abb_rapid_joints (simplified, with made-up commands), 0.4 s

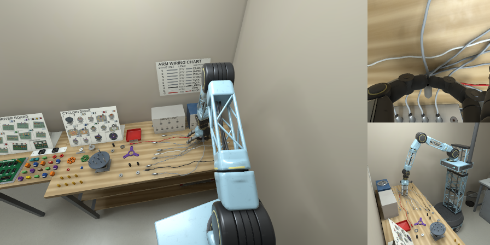R joints 15 62 -1 98 -19 13 -65, 725 -217 70, 11 -13 -99, 38 92 -8, 0, tips 0 -14 158, 30 117 163, 0 9 160, -30 117 163. Torso joints 722. Base. Camera 17 178 1075, 67 -22 -71, -31 -95 0
MoveAbsJ [15.1,61.7,-1.2,98.0,-19.4,12.9,-64.7], v10, fine, tool0;
g_MoveTo 0.2;
Set_thumb [0.0,-14.4,158.0];
Set_index [30.3,117.3,163.1];
Set_middle [0.0,9.1,160.3];
Set_ring [-30.3,117.4,162.5];
Set_torso [722.1];
Set_base [0.0,0.0,0.0];

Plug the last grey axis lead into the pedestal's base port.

MoveAbsJ [14.8,65.7,2.9,88.5,-24.5,18.6,-72.2], v200, fine, tool0;
g_MoveTo 0.0;
Set_thumb [0.0,-11.4,156.2];
Set_index [30.3,117.3,163.2];
Set_middle [0.0,4.7,157.7];
Set_ring [-30.3,117.1,162.8];
Set_base [0.2,0.0,0.0];
